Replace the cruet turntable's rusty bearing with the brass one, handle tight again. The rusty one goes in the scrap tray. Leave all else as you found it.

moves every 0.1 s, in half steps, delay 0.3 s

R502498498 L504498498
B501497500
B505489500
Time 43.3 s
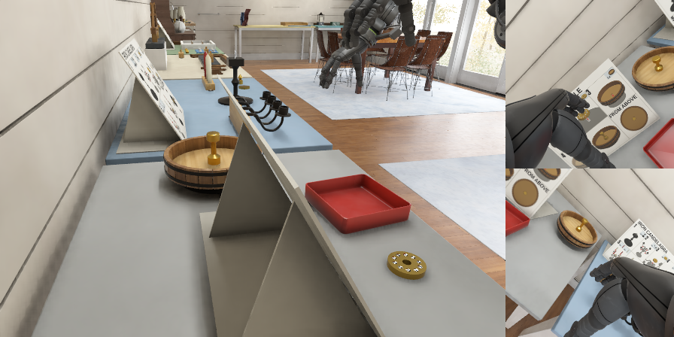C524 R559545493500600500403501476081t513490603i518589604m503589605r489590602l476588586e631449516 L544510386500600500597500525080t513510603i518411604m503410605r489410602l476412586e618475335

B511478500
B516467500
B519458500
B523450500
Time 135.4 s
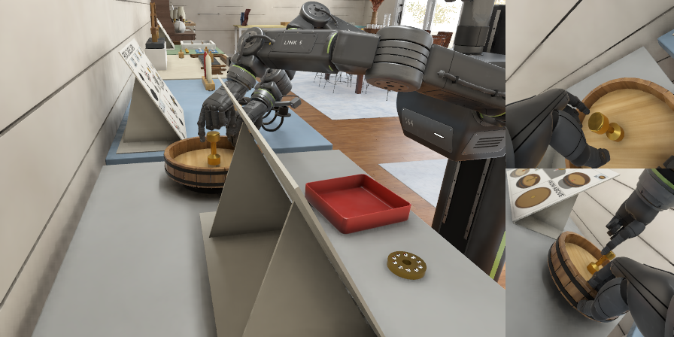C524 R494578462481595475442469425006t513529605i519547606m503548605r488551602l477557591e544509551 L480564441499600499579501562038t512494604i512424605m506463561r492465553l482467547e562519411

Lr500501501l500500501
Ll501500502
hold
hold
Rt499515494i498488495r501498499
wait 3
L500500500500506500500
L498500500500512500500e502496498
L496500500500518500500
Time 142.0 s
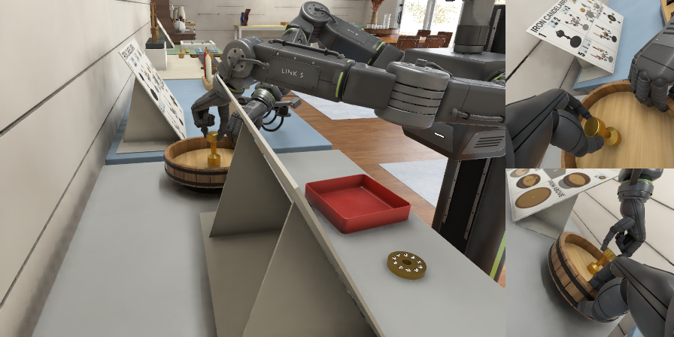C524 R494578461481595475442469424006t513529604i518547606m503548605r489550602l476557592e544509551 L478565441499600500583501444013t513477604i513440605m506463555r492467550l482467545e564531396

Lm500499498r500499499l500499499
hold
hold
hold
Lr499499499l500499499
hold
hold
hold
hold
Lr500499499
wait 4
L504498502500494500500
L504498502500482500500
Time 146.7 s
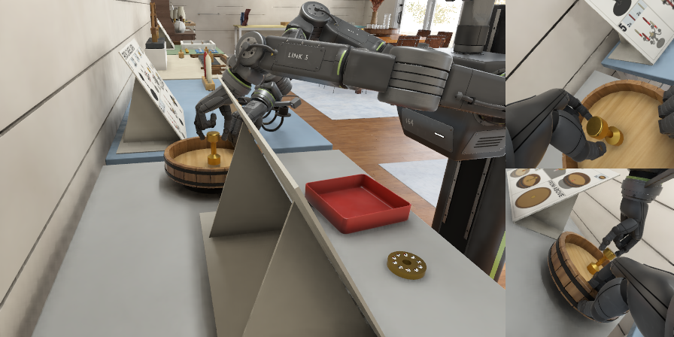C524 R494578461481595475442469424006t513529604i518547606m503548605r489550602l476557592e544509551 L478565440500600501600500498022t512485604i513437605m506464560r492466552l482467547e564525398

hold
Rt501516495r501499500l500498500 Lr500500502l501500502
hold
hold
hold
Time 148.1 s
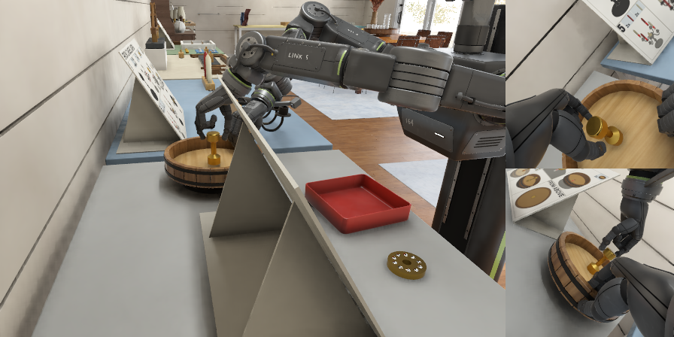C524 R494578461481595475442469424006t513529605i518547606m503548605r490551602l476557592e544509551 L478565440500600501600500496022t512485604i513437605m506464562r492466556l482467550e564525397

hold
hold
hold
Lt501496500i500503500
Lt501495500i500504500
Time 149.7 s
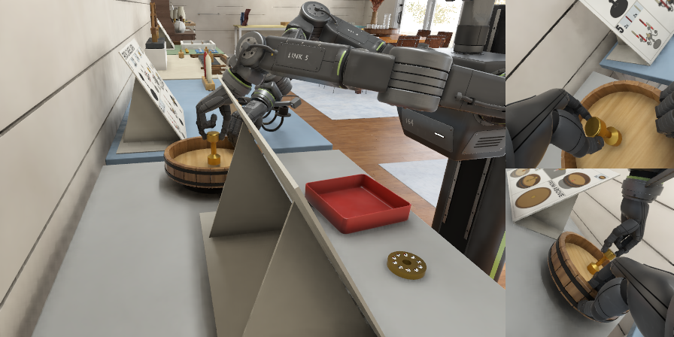C524 R494578461481595475442469424006t512529605i518547606m503548605r490551602l476557592e544509551 L478565441500600501600500496013t512478604i512441605m506464559r492466553l482467547e564525398

Lt501486496m500500497r500500498l501499498
Li502515496r500500498
Lt502485496m500500497r500500498l500500498
Li502516496m500499498r500499498l500500498
Lt502484495i502516495
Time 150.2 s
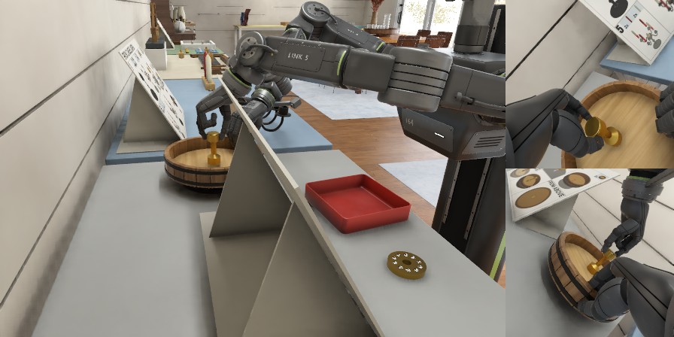C524 R494578461481595475442469424006t512529605i518547606m503548605r490551602l476557592e544509551 L478565441500600501600500496012t512478604i513441605m506464556r492466550l483466545e564525398

Li502517495m500499499l500499499
Lt502483495r500499499
Lt502482495
Li503518495
Lt502481494r499499499
Li503519494
hold
Lt502480493i502520493
hold
Lt502479493i503521493
hold
Lt503478492
Li504522493
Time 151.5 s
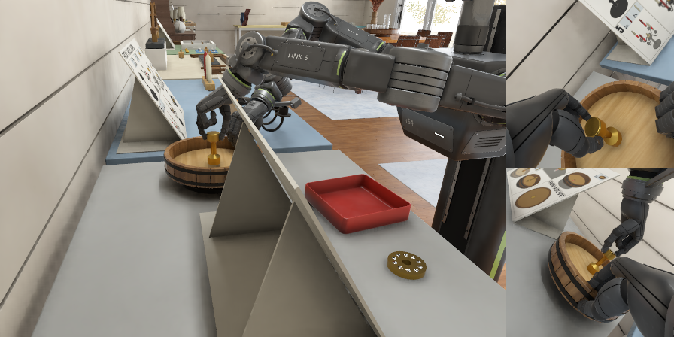C524 R494578461481595475442469424006t512529605i518547606m503548605r490551602l477557592e544509551 L478565441500600501600500496012t512477604i513441605m506462553r491464547l482465543e564525398

Lt503477492
Li504523492
Lt503476491i503524491
L502498500500494500500
L502498500500486500500t503475490i504525491
L502498500500478500500
L502498500500474500500
L502498500500472500500
L502498500500472500500
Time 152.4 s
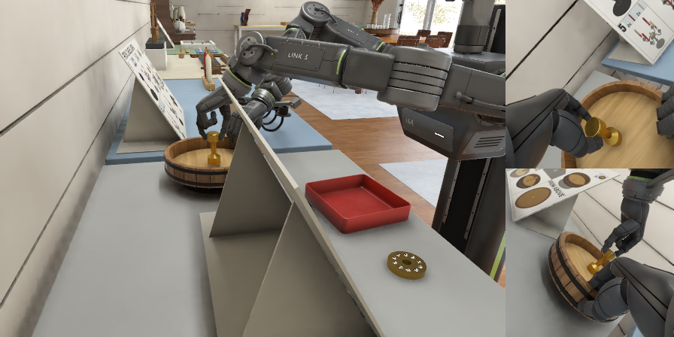C524 R494578461481595475442469424006t512529605i518547606m503548605r490551602l477557592e544509551 L478565441500600501600500502012t512477604i513442605m506462553r491464547l482465543e564525398

L504498500500472500500
L504498500500472500500
L502498500500500500500t508475491i502524491
L502498500500510500500
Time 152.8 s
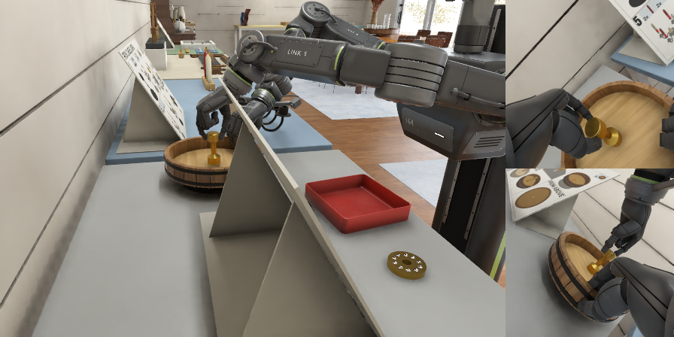C524 R494578462481595475442469424006t512529605i518547606m503548605r490551602l477557592e544509551 L478565441500600501598500517012t509477604i514442605m506462553r491464547l482465543e564524401

hold
Lt509475490
Rt502516494r499499500l501498499
Lt508477492i502521493
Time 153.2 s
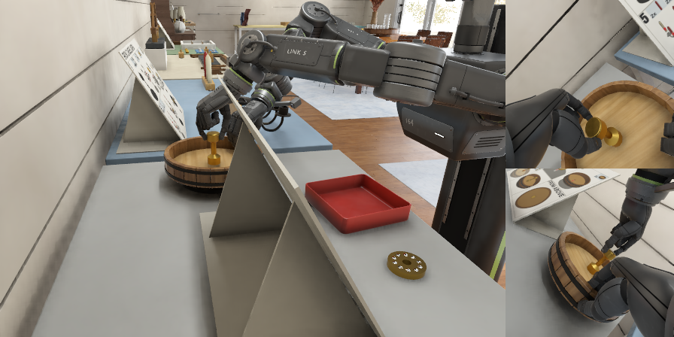C524 R494578461481595475442469424006t512529605i518547606m503548605r490551602l477557592e544509551 L478565441500600501598500518012t510477604i514442605m506462553r491464547l482465543e564524401

Lt503489497i500510497
Lt499500500i500499500
Rr500498500l500499500 Lt500501500
Lt500501500i500499500
Lt501502500i501498500
Rr501497499l499500500 Lt501503500i501496500
Lt503507500i500495500m500501504r500500503l500500502
Lt502505500i498497500m500502506r500501503l500501503
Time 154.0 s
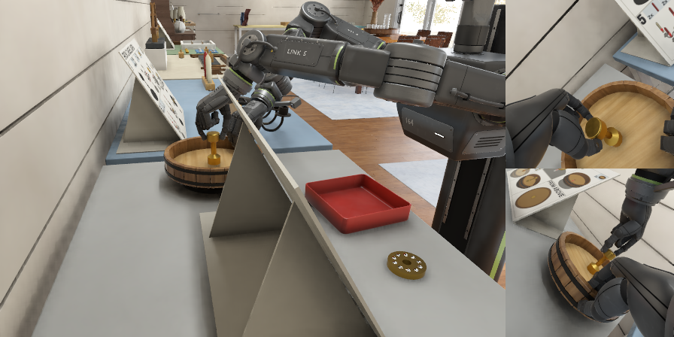C524 R494578461481595475442469424006t513529604i518547606m503548605r489550603l477557591e544509551 L478565441500600501599500517016t509480604i514440605m506462553r491464547l482465543e564524401

Lt502503500i499500500m500501506r500502506l501502505
Lt501500500i499501500m500500505r500500503l500501502
Lm500499504r500500503l500500501
Ll500500501
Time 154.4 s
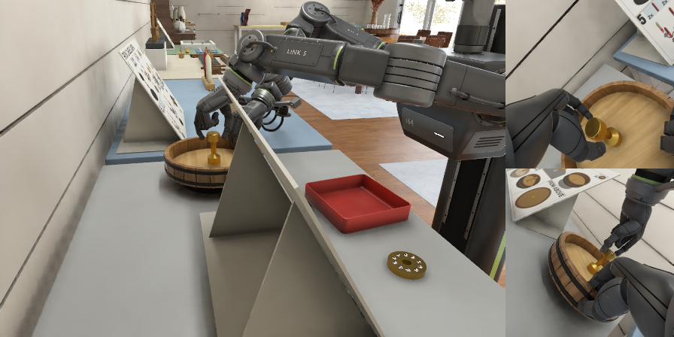C524 R494578462481595475442469425006t513529604i518547606m503548605r489550603l477557591e544509551 L478565441500600501599500517023t512485604i513436605m506464558r491466551l482466546e564524401

Lr500500502
hold
Lr500500501l500500501
Ll500500501
Lr500501501l500500501
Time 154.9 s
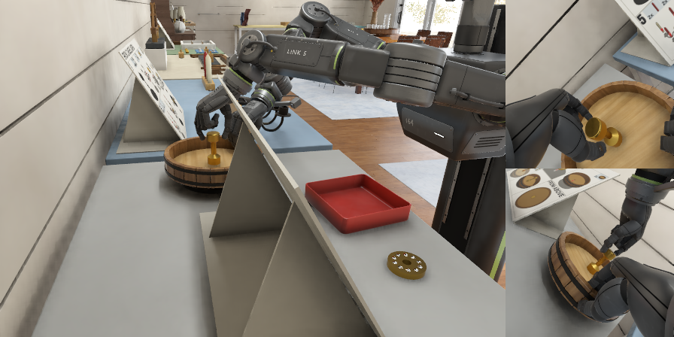C524 R494578462481595475442469425006t513529604i518547606m503548605r489550603l477557591e544509551 L478565441500600501599500517023t512485604i513436605m506463562r491466555l482467549e564524401

R502498500 Ll500500501
hold
Ll500500501
hold
L504498500500502500500t501503500i500497500
L504498500500508500500
L504498500500516500500t500502500
L504498500500522500500
L502498500500528502500
L502498498500532502500
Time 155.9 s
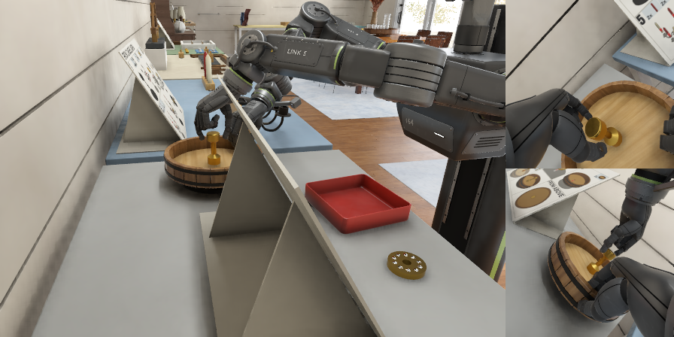C524 R494578462481595475442469425006t513529604i518547606m503548605r490550603l477557591e544509551 L478565441500600501599500515026t513487604i513434605m506463562r491466555l482467550e564524400

L502500498500536502500
L502500500500538500500
L502498500500540500500
L502498500500542500500
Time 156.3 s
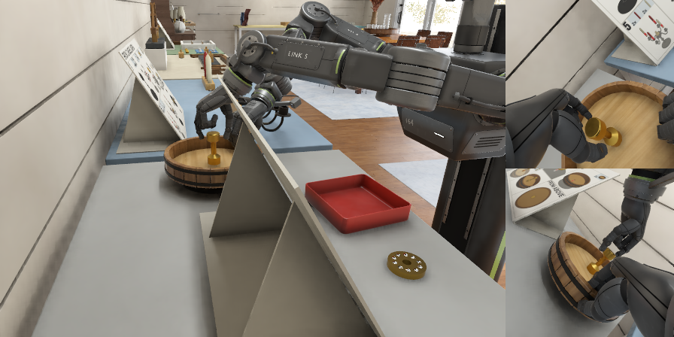C524 R494578462481595475442469425006t513529604i518547606m503548605r490550603l477557591e544509551 L478565441500600501600500499026t513488604i513434605m506463562r491466555l482467550e564526397

L502498500502544500500
L504498500502544502500e498514496
L504498502500542502500
L504498502500540502500
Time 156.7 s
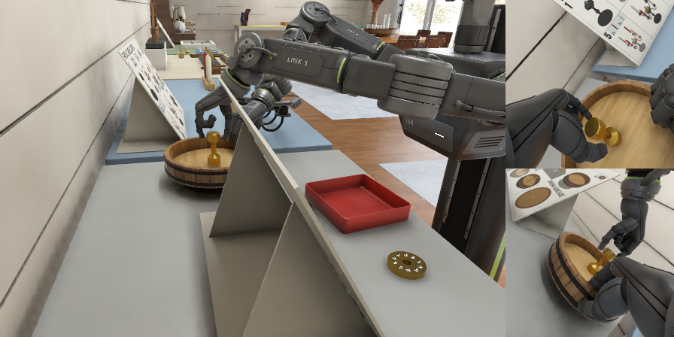C524 R494578462481595475442469425006t513529604i518547606m503548605r490550603l477557591e544509551 L478565441500600500596500473026t513488604i513434605m506463562r491466555l482467550e564529396

L504498500500538500500
L502500500500536500500
L502498500500534500500
L502500502500528500500
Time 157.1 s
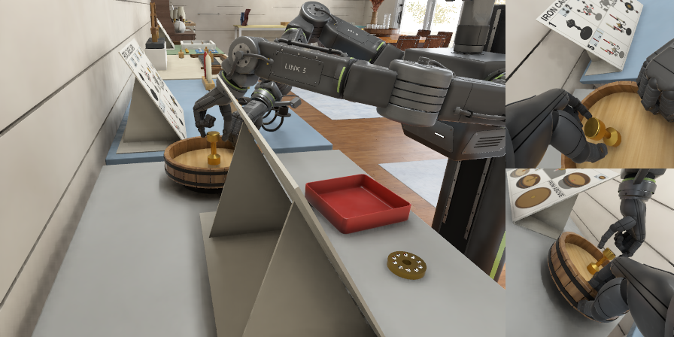C524 R494578461481595475442469425006t513529604i518547606m503548605r490550603l477557591e544509551 L478565441500600500589501454026t513488604i513434605m506463562r491466555l482467550e564531396

L502498500500522500500
L502498500500514502500
Ri499489496m501497499r500496498l499499500
hold
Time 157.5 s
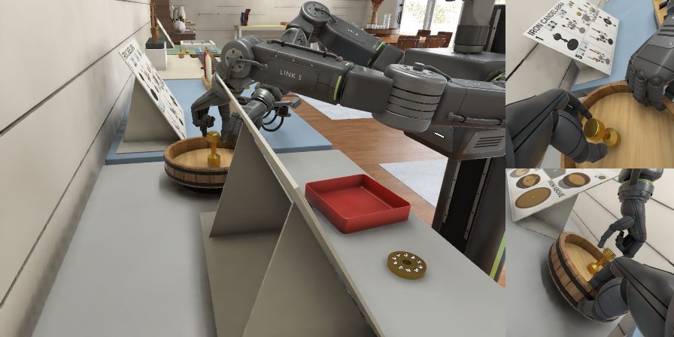C524 R494578462481595475442469425006t513529604i518547606m503548605r490550603l477557591e544509551 L478565441500600501578500437026t513488604i513434605m506463562r491466555l482467550e563533398

hold
hold
Lt500496500i500504500
Lt500495500i500505500
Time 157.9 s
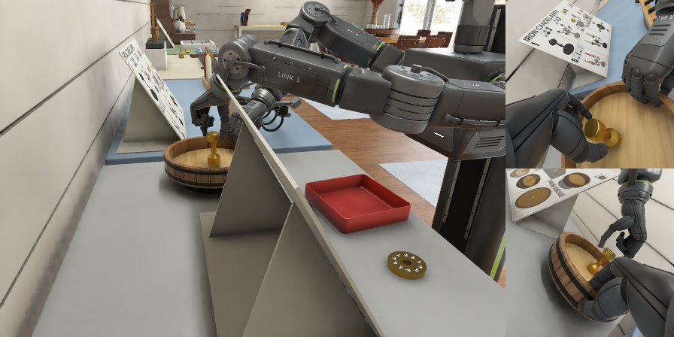C524 R494578461481595475442469424006t513529604i517547606m504548605r489550602l476557591e544509551 L478565441499600500576501435026t513487604i513434605m506463562r491466555l482467550e563533398

Lt500495500i500505500
Lt500496500i500505500
Lt500496500i500505500
Li499500500
Lt500496500i500499500
Lt500496500
